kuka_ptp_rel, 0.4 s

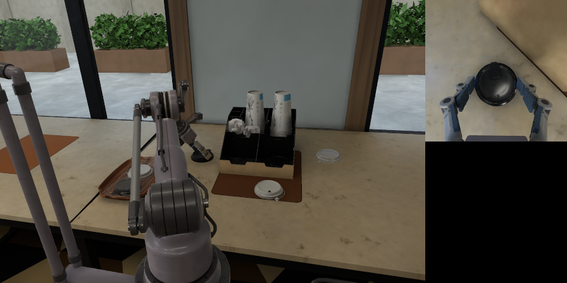R joints -23 77 119 -31 77 -111, 698 169 24, 41 -38 -83, -68 -74 0, 84. Camera -378 -170 593, 88 24 -42, 24 -97 -5

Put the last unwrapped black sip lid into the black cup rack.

PTP_REL {A1 -0.01, A2 -1.81, A3 0.12, A4 -0.02, A5 0.03, A6 0.00}
GRIP(72.1)
